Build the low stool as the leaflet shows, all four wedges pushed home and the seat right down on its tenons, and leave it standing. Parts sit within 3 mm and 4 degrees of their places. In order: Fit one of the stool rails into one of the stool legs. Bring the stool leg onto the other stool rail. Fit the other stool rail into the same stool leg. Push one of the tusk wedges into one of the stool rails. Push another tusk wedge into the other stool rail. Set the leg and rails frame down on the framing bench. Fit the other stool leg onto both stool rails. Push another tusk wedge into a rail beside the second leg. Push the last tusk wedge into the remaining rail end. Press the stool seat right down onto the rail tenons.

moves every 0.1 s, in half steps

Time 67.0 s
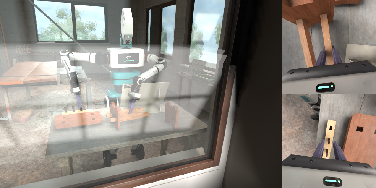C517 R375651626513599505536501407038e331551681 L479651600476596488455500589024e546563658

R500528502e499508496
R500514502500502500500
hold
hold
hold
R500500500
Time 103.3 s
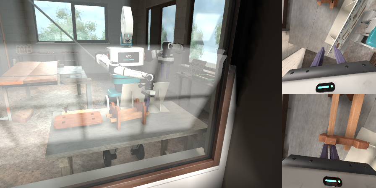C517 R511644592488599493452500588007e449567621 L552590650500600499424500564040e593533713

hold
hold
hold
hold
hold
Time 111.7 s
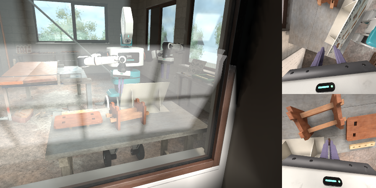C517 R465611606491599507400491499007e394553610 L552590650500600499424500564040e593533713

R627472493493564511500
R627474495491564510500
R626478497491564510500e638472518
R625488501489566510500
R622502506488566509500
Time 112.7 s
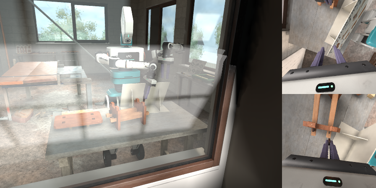C517 R509626614479598507451483586007e450555620 L552590650500600499424500565040e593533713

R474540496
R481520493
R487510493
R493504496
hold
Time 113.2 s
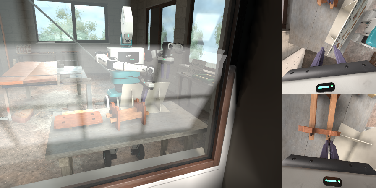C517 R506630612480598508452483586007e446558618 L552590650500600499424500564040e593533713

R500502500
R500502500
hold
hold
R493504496
R485508492
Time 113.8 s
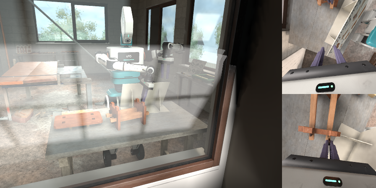C517 R505631612479598508452483586007e445558617 L553590650500600499424500564040e593533713

R483512492
R485512492
R491512496
R497510497
R500506498
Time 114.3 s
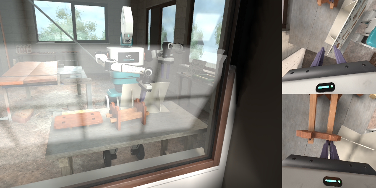C517 R502634611479597509452482586007e442560616 L552590650500600499424500564040e593533713

R501504496498500500500
R503506495496500499500
R501506494495500497500
R500506502487500493500
R496508507480500489500
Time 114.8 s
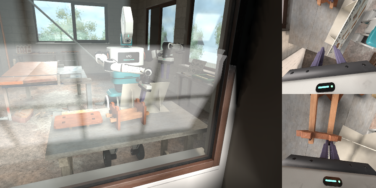C517 R502635610482598503452488587007e440560615 L553590650500600499424500564040e593533713

R494506507
R497502503497500497500
hold
hold
R497510503497500497500
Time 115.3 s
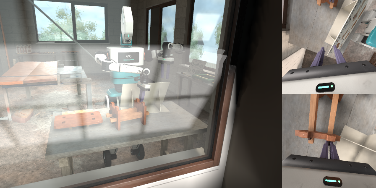C517 R502636611486599497452496587007e437560614 L553590650500600499424500564040e593533713

R495522505494500492500
R495528505495500495500
R498528501
R500526502e501506502
R500518502
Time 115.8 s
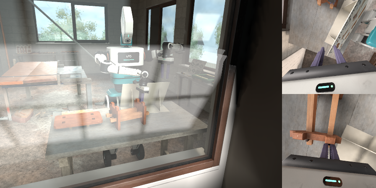C517 R501643612489599494452500588007e435562613 L553590650500600499424500564040e593533713

R500508502
hold
hold
R500502500500500498529 L500500500500498500496
hold
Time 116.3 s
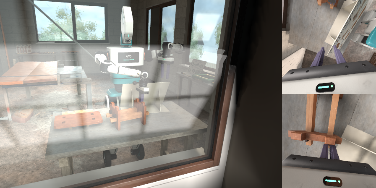C517 R501643612489599493451501587007e434563613 L552590650500600499423500564037e593533713

hold
hold
hold
R500500500500500500500
hold
hold
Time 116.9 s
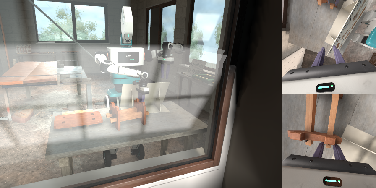C517 R501644612489599493451500587036e434563613 L552590650500600499423500564036e593533713

R502484500 L489498502
R504460501 L470496507
R519440488 L441494507
R545432467499498498500 L414494500
R562430445499496496500 L410498473
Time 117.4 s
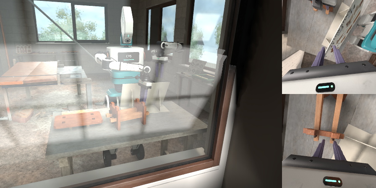C517 R507630607490599493451501587036e438558614 L538589650501600499423501564036e590530707

R565434427497494495500 L425504435
R542440411495494495500 L442500408
R502446398496494493500 L455490397e437486417
R462458392494494490500e463474483 L463482395e433486427
R434470396494494490500e433478470 L469480398e434492433
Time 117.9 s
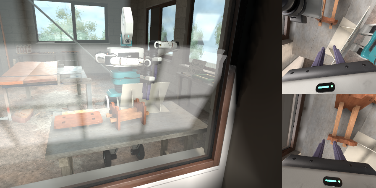C517 R509616582497599489446507584036e443550616 L524587625500600500423500564036e574526684

R421486401492492490500 L475480416e443494445
R419506407493490488500 L483486441
R419524415491488488500 L492492465
R425538425489488487500 L499496485
R438540442491488488500
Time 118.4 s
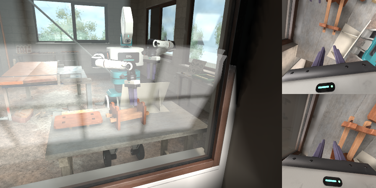C517 R488621558510598482440520577036e419553609 L521584614500600500423500564036e565525674

R456534461492492490500
R474522478495496495500
hold
hold
R500500500500500500500
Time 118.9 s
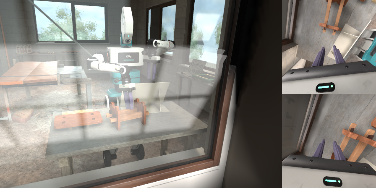C517 R483625554514597480438525574036e411557608 L521584614500600499423500564036e565525675

hold
hold
B497500500
B489500499
B478500497
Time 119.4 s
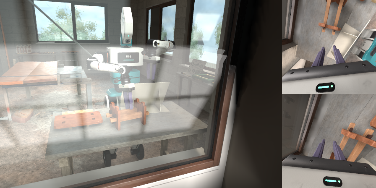C517 R482625556514597480438524575036e410557610 L520584616500600500423500564036e564525676

L497498503 B466500496
R499496504 B456500495
B448500494
B441501493
B437501492
